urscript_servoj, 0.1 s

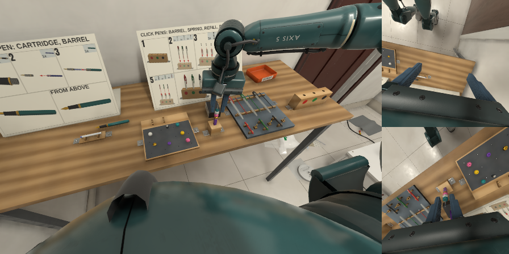R joints 108 48 -111 110 -81 79 -102, 432 -207 128, 0 0 -100, 33 94 0, 21. L joints 8 113 13 121 121 -95 33, 311 364 288, 0 0 -100, 0 100 0, 110. Torso joints 355. Base. Head -16 51. Camera 103 -21 478, 61 -18 -77, -28 -96 0
servoj([1.8843, 0.8417, -1.9431, 1.9202, -1.4215, 1.3790, -1.7825]) # right
rq_move(206) # right
servoj([0.1401, 1.9736, 0.2236, 2.1049, 2.1042, -1.6644, 0.5772]) # left
rq_move(0) # left
set_torso([0.355])
set_base([0.000, 0.000, 0.0000])
set_head([-0.2813, 0.8839])

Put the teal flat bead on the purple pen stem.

rq_move(200) # right
